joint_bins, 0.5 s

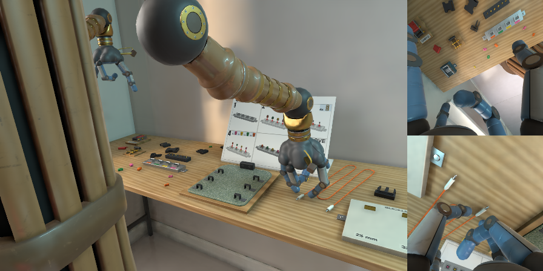R joints 17 -9 9 80 1 -61 -87, 432 -439 22, 15 -9 -98, 50 86 0, 29, tips 0 -23 178, -26 0 114, 0 25 179, -140 0 161. L joints 8 9 4 106 -1 -115 78, 578 341 344, 0 0 -100, 0 -100 0, 195, tips 0 110 179, 144 0 159, 0 -110 179, 26 0 114. Torso joints 725. Base. Camera -325 -431 419, 89 36 -27, 36 -93 -8

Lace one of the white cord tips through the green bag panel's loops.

128 128 128 126 128 130 128 37 128 128 128 128 128 128 128 128 128 128 128 128 128 128 128 128 128 128 128 255 128 128 128 128 128 128 128 128 128 128 128 128 128 128 128 128
